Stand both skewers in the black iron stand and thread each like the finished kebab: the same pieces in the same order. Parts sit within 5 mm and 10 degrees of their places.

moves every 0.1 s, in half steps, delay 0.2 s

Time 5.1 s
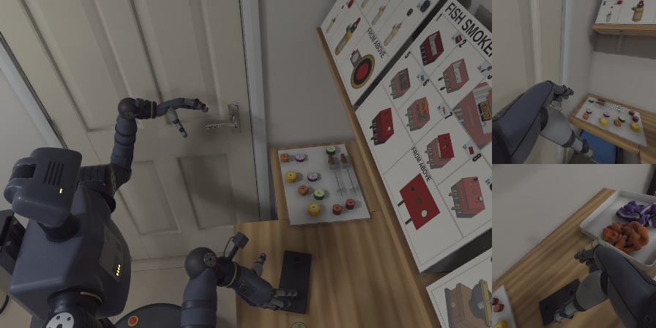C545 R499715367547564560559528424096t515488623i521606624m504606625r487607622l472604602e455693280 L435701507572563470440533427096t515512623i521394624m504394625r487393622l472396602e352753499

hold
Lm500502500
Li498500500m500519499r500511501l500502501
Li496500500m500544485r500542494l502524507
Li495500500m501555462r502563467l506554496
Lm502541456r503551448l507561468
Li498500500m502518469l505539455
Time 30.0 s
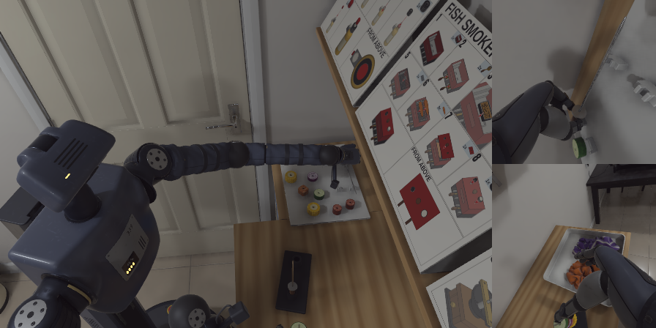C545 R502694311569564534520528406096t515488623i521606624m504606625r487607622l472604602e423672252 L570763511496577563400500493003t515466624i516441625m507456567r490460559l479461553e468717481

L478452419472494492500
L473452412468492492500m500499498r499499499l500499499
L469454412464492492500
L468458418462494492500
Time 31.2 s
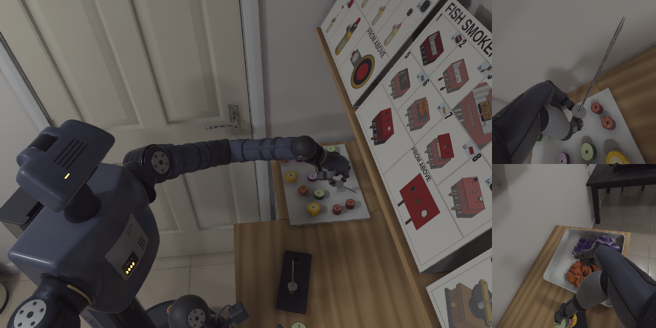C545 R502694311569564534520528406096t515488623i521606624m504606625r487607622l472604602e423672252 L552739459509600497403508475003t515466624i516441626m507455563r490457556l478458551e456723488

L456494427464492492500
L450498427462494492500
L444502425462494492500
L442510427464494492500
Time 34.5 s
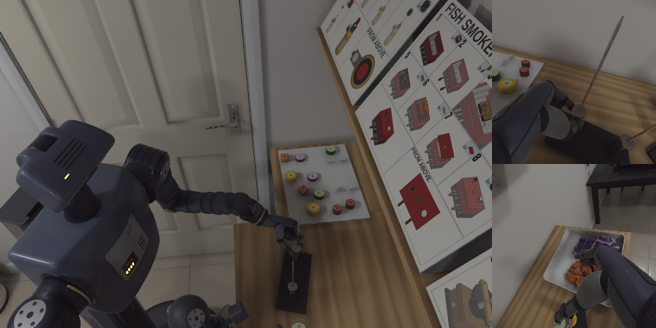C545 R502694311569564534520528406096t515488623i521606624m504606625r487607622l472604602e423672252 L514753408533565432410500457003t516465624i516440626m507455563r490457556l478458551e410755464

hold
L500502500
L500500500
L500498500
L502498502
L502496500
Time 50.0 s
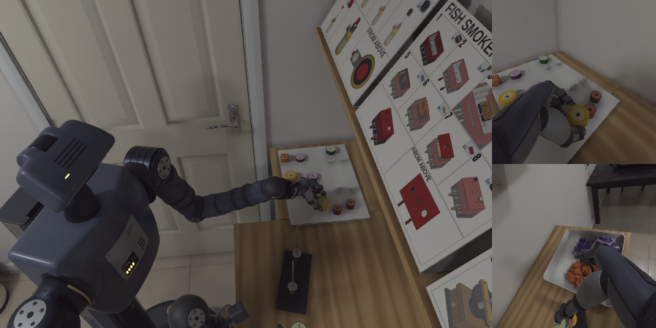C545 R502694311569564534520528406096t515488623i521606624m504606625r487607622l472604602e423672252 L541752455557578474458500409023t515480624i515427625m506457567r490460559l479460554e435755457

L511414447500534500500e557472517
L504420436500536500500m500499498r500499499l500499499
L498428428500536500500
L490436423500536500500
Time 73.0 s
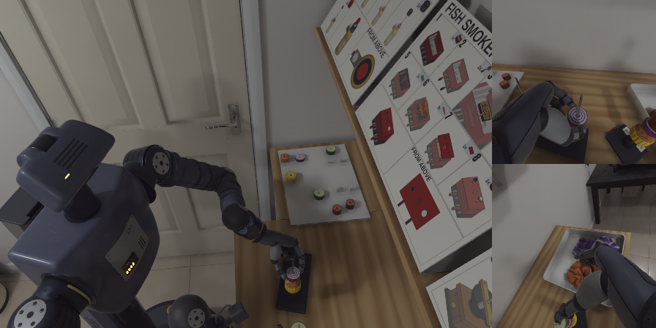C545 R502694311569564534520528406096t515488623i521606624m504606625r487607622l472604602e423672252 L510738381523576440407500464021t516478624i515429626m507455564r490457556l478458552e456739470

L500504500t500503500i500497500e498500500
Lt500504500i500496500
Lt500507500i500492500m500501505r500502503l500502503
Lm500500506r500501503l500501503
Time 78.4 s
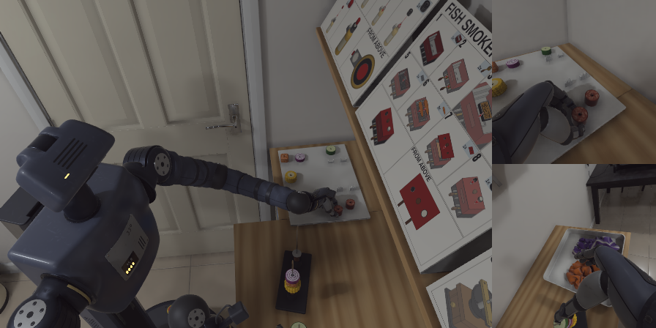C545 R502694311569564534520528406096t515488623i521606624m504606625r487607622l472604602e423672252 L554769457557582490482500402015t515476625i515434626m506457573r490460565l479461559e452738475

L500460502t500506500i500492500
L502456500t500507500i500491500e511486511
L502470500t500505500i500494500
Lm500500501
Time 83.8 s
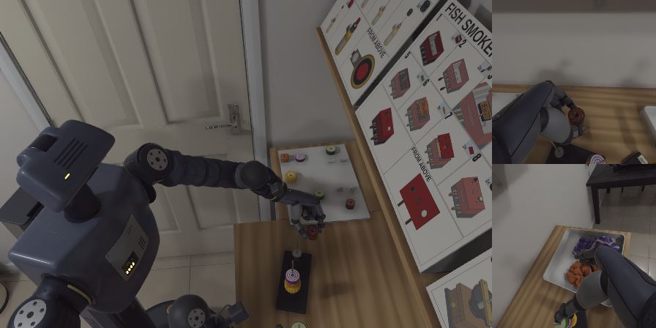C545 R502694311569564534520528406096t515488623i521606624m504606625r487607622l472604602e423672252 L520709391519582446406500467013t515473624i515434625m507455563r490457556l478458551e472729462

L464516468498512500500
L481510485500506502500
L494504496
hold
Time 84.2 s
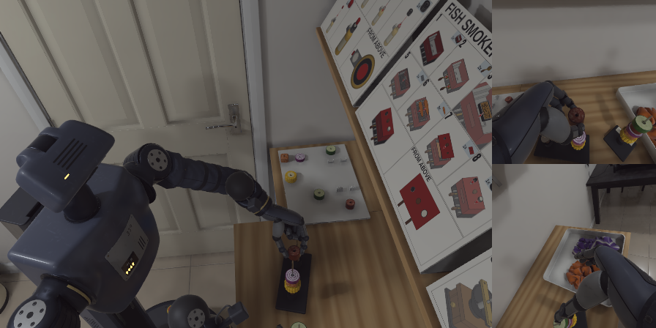C545 R502694311569564534520528406096t515488623i521606624m504606625r487607622l472604602e423672252 L509713381511582443402500480013t515473624i515434625m507455563r490457556l478458551e471732459

hold
L502508498
L502518496
L502528496
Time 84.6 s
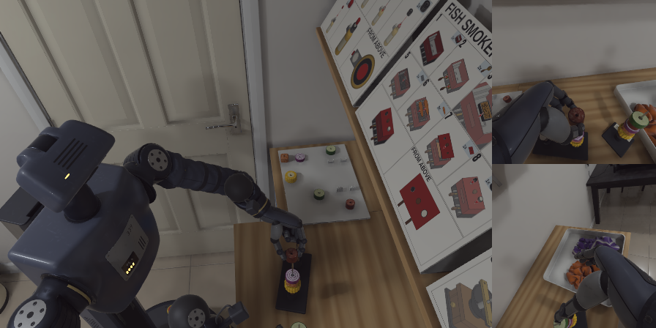C545 R502694311569564534520528406096t515488623i521606624m504606625r487607622l472604602e423672252 L510713381511582443402500481013t515473624i515434625m507455563r490457556l478458551e470732459

L502534498
L502550498e469518524
L502562498e460520528
L500562500e459522524
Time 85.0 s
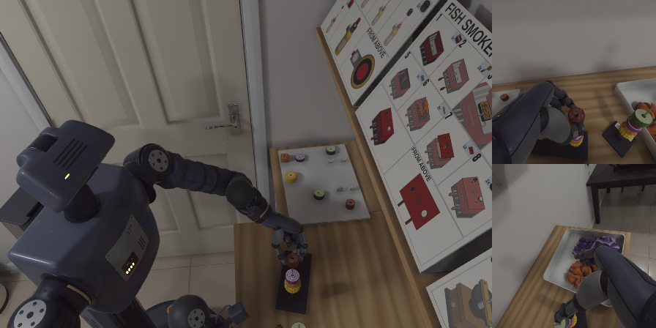C545 R502694311569564534520528406096t515488623i521606624m504606625r487607622l472604602e423672252 L510720380511582443402500481013t515473624i515434625m507455563r490457556l478458551e466736462

L498554500t501488497i502512497e465518520
L498540500t500496499i500504499
L500526500t500501500i500499500
L500514498t500502500i500498500
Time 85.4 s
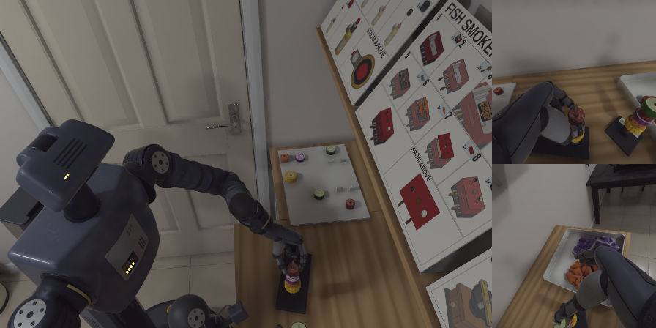C545 R502694311569564534520528406096t515488623i521606624m504606625r487607622l472604602e423672252 L510733380511582443402499481014t515473624i515434625m507455563r490457556l478458551e458739466

Lt500503500i500497500
L500500500t500504500i500496500
Lt500508500i500491500m500501505r500502504l500501504
Li500493500m500502507r500501504l500501503
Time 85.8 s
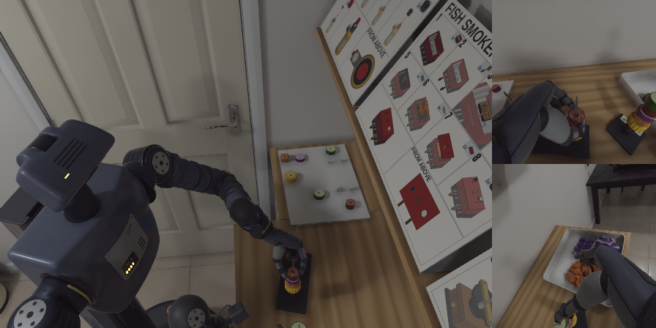C545 R502694311569564534520528406096t515488623i521606624m504606625r487607622l472604602e423672252 L510735380511582443402500481018t515476624i515431625m507455563r490457556l478458551e457740467

Lm500502507r500502507l501502506
Lm499500506r500501504l500500503
Lm499499505r500500503l500499503
Lr500500502l500500502
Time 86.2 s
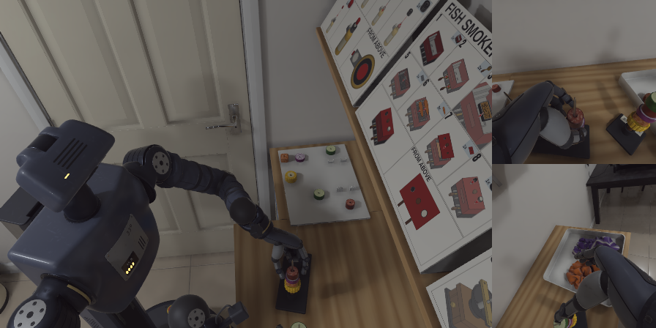C545 R502694311569564534520528406096t515488623i521606624m504606625r487607622l472604602e423672252 L510735380511582443402500481028t515483624i515423625m507458571r490459562l478460556e457740467

L500496500r500500502
L496480502r500500502
L494458502r500500502l501500501
L496430504l501500501
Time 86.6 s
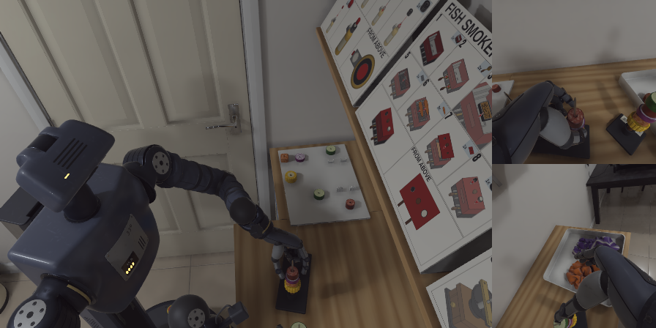C545 R502694311569564534520528406096t515488623i521606624m504606625r487607622l472604602e423672252 L510734380511582443402500480029t515484624i515423625m506457574r490459565l478460558e458739466

L499410510r500501501
L509406523l500501501
L516412539500498500500
L521428563500494500500e530444540
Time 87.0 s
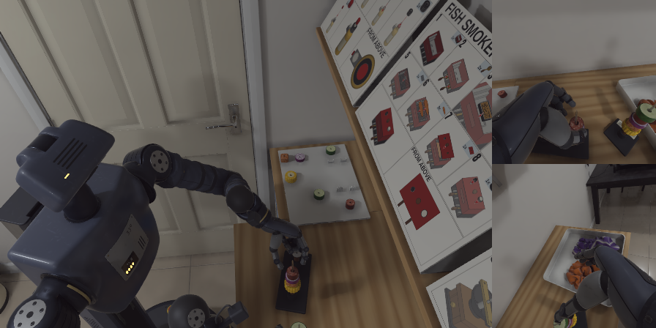C545 R502694311569564534520528406096t515488623i521606624m504606625r487607622l472604602e423672252 L510718382511582443402500480029t515484624i515423625m506457574r490460566l479460559e468733462

L523446583500488500500e509426587
L525470596500484500500e478436605
L526496602500482500500t500504500i500496500e451464595
L527516600500480500500
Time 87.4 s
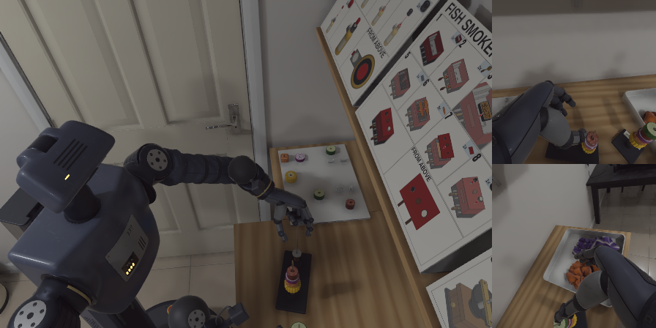C545 R502694311569564534520528406096t515488623i521606624m504606625r487607622l472604602e423672252 L516704399516582445404500472029t515484624i515423625m506457574r490460566l478461560e470720477

L525528596500478500500
L523536589500478500500
L521542585502476500500
L520550581502474500500
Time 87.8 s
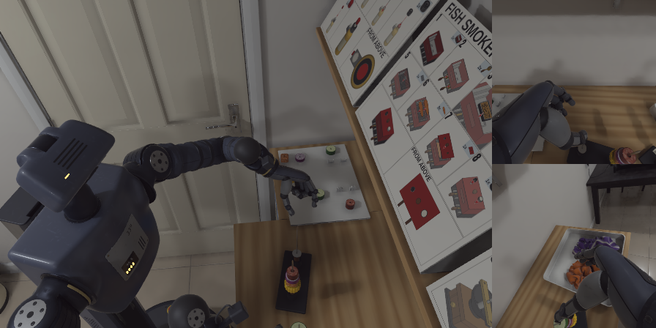C545 R502694311569564534520528406096t515488623i521606624m504606625r487607622l472604602e423672252 L521708418523582447409500460034t515487624i515419625m506457574r490460566l478461560e455718492

L518556579500474500500
L518560581500474500500
L519564583502474500500
L518566581502474500500
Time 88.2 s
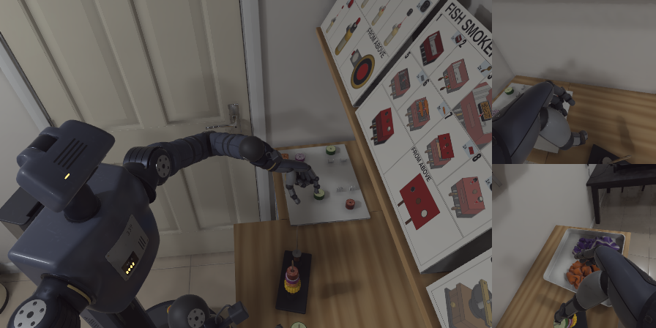C545 R502694311569564534520528406096t515488623i521606624m504606625r487607622l472604602e423672252 L525719436532582452418499443035t515487624i515419625m506457574r490460566l478461560e440721498

L516568579502474500500
L514568575502476500500
L516568571500476500500
L516568571500478500500e468520490
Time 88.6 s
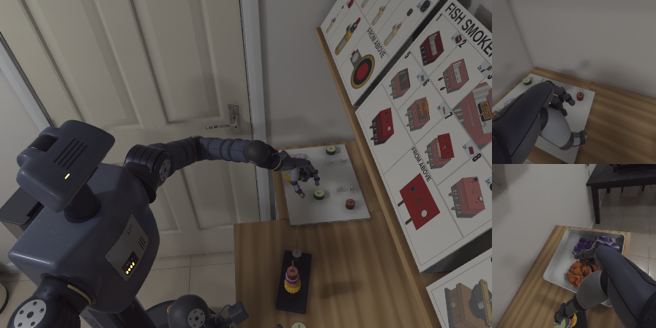C545 R502694311569564534520528406096t515488623i521606624m504606625r487607622l472604602e423672252 L530734455541582460430500429035t515487624i515419625m506457574r490460566l478461560e429728497

L516570569502480500500e474516491
L516572565502482500500e481518487
L517570557500484500500e489520485
L514554541500490500500
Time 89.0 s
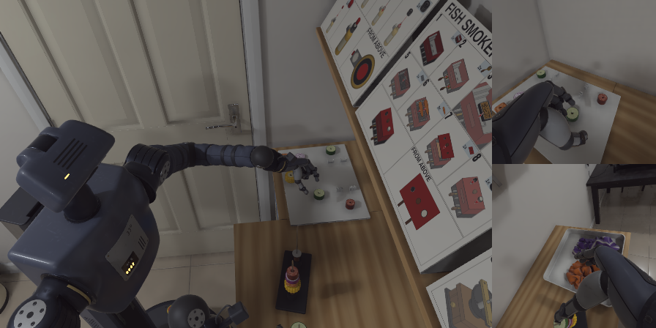C545 R502694311569564534520528406096t515488623i521606624m504606625r487607622l472604602e423672252 L534751472546582468443500418035t515487624i515419625m506457574r490460566l478461560e423732495

L509534527500494500500
L503516514
L502504504
hold
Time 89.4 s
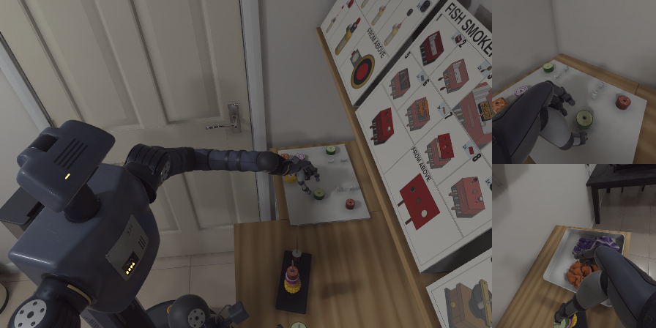C545 R502694311569564534520528406096t515488623i521606624m504606625r487607622l472604602e423672252 L536760479548582470447499415035t515487624i515419625m506457574r490460566l478461560e422734493

hold
L506512494
L515524489
L521534487
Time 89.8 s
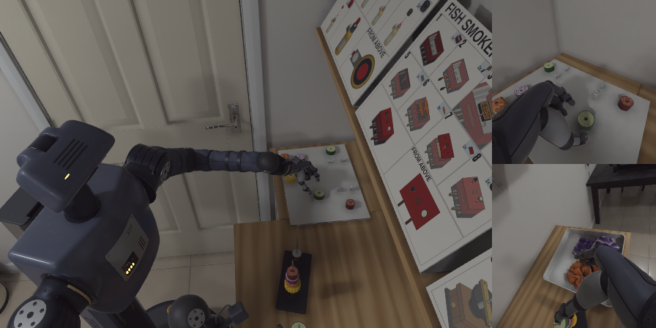C545 R502694311569564534520528406096t515488623i521606624m504606625r487607622l472604602e423672252 L537761478548582470447500415035t515487624i515419625m506457574r490460566l478461560e423735492

L523538487t500495500i500504500
L514532493t500487500i500512500
L504520498i500512500
Lt500493500i500508500
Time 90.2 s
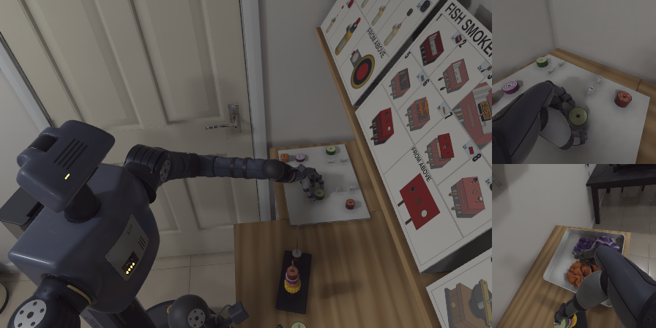C545 R502694311569564534520528406096t515488623i521606624m504606625r487607622l472604602e423672252 L541768476548582470447499415028t515483624i515423625m506457574r490460566l478461560e426738488

L498502500i501505499r500500499l501500499
Lt501491498i502511497m500500497r500500497l501500497
Lt501485496i502516495
L500498500i501515496m500500497r500500497l501500497
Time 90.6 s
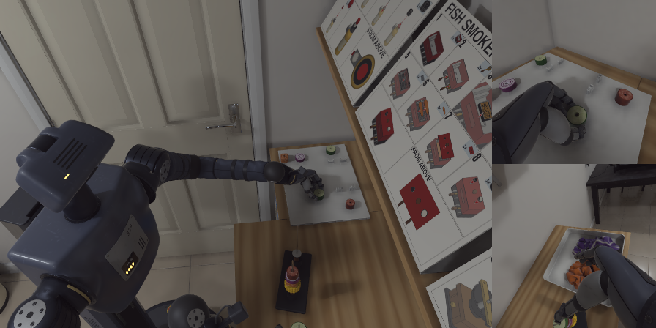C545 R502694311569564534520528406096t515488623i521606624m504606625r487607622l472604602e423672252 L541769476548582470447500415020t515478624i516429625m506457573r490460565l479461559e426739488

L502478498t501484496i501516496m501500497r500500497l501499497e506490508
L502454494m501500497e511484513
L501430482m500500497r500500497l500500498e517482513
L498412466502502500500m500500497r500499497l500500498e523482513
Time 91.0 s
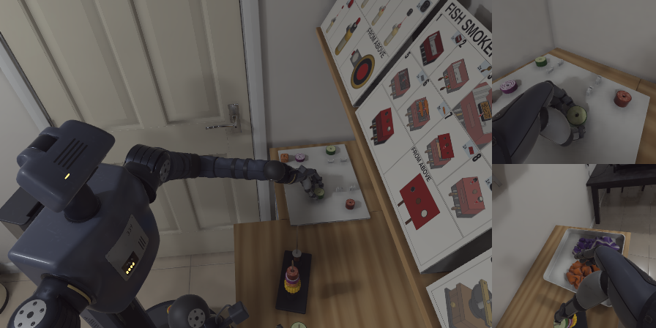C545 R502694311569564534520528406096t515488623i521606624m504606625r487607622l472604602e423672252 L541765475548582470447500415019t515477624i515430625m507457569r490460561l479460555e427737489

L493408450500508500500e527480514
L489412439500516500500m500500497r500499497l500499498e529478514
L488414431500520500500e534476510
L486416425500522500500e540476506
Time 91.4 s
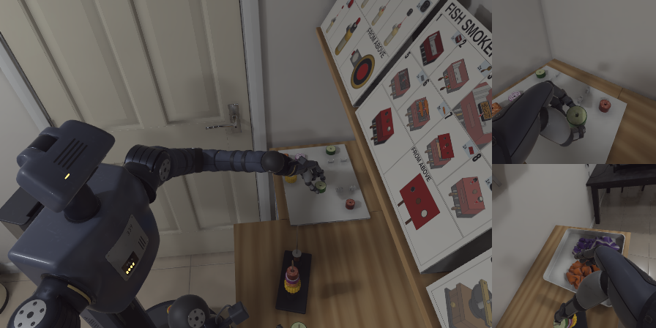C545 R502694311569564534520528406096t515488623i521606624m504606625r487607622l472604602e423672252 L540746465547582468443500418019t515477624i514430625m507457566r490459558l479460553e433733492

L484424419500524500500m500499498r500499499l500499499e542478502
L483430417500524500500e546478499
L481432417500526502500
L477434415498528502500m500499499r500499499
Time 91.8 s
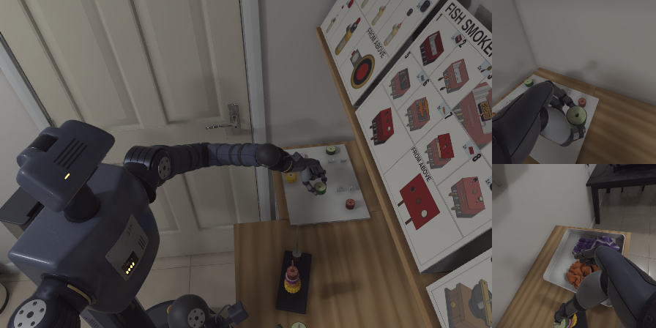C545 R502694311569564534520528406096t515488623i521606624m504606625r487607622l472604602e423672252 L535727445540583460428501431019t515477624i514430625m506456563r490458557l478459551e442728493

L475436410498530500500
L473438406498530500500
L471442404500528500500
L469448402500528500500
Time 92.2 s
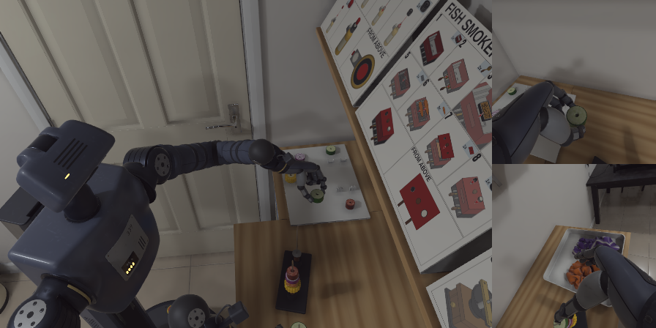C545 R502694311569564534520528406096t515488623i521606624m504606625r487607622l472604602e424672252 L530715428531582453416500445019t515477624i514430625m506455562r490458556l478459551e454724488

L467460400498526500500
L463474400498526502500
L460494400500524502500
L456510399500522500500
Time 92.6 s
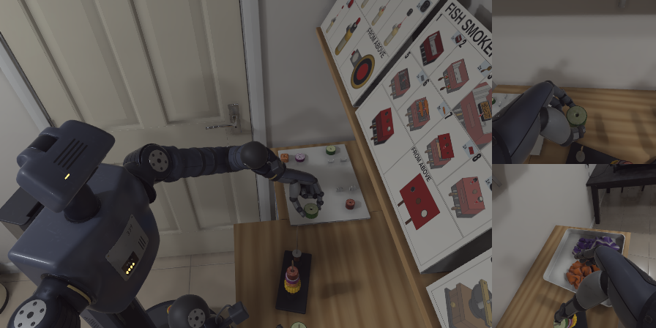C545 R502694311569564534519528406096t515488623i521606624m504606625r487607622l472604602e424672252 L521706403519583447406500465019t515477624i514430625m506455562r490458556l478459551e468723476

L455524405498520500500t500484496r499499500
L457530417498516500500e508520456
L467528438500512500500
L480522461500508500500
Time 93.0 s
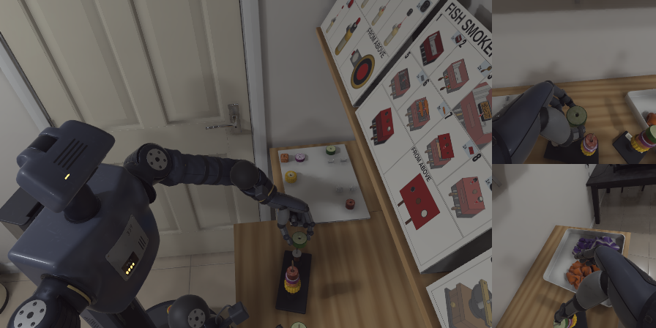C545 R502694311569564534520528406096t515488623i521606624m504606625r487607622l472604602e424672252 L513710385513582445403500477019t515477624i514430625m506455562r490457556l478459551e473727464

L491514481
hold
L500500500
hold
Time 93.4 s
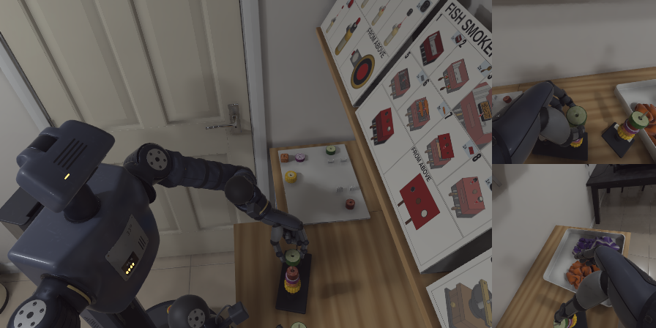C545 R502694311569564534520528406096t515488623i521606624m504606625r487607622l472604602e423672252 L510714380511582445402500480019t514477624i514430625m506455562r490457556l478459551e473729461

L500502500
L500510502
L498518504
L498530504
L500540502
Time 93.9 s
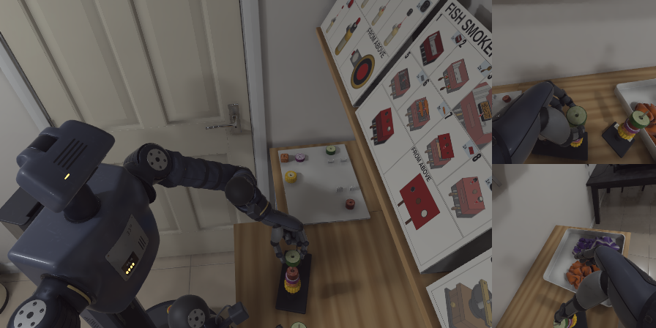C545 R502694311569564534520528406096t515488623i521606624m504606625r487607622l472604602e423672252 L510716380511582444402500480019t514477624i514430625m506455562r490457556l478459551e471730462

L502550500
L502554500t500488498i502512498
L500544502t500496499i501504499
L500528502t500501500i500499500
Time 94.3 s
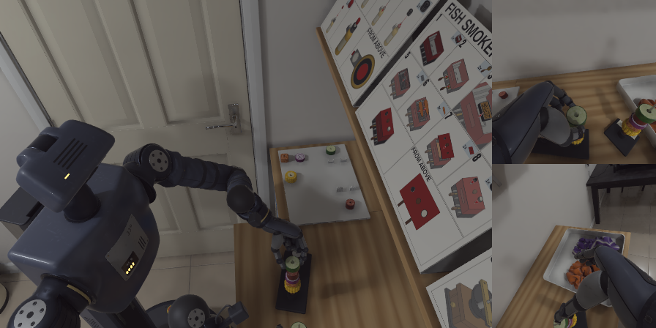C545 R502694311569564534520528406096t515488623i521606624m504606625r487607622l472604602e423672252 L510726380511583445402500480020t514477624i514430625m506455562r490457556l478459551e465734466

L500512500t501502500i500498500
L500504500t501503500i500497500
Lt500504500i500496500
Lt500507500i500493500m500501505r500502503l500500503
